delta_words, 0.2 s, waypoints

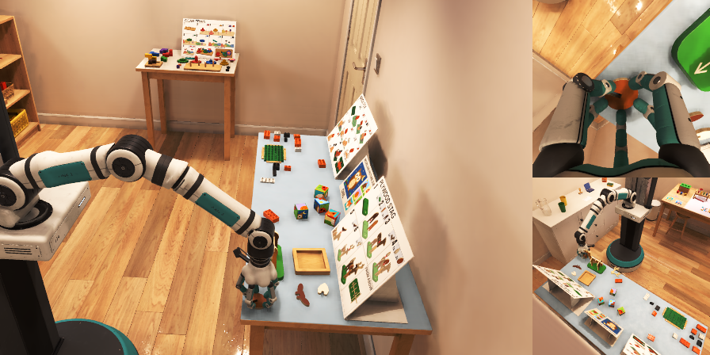R 25 1028 967, 0 100 0, 99 0 -16, 42, tips 0 -27 145, 30 -10 146, 17 23 145, -19 26 146, -29 -10 146. Base. Camera 1048, 3 52 85, 100 -5 0

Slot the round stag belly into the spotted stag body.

R away 1 close 15t500507497i487505495m493490495r508489495l513505495 B500500500
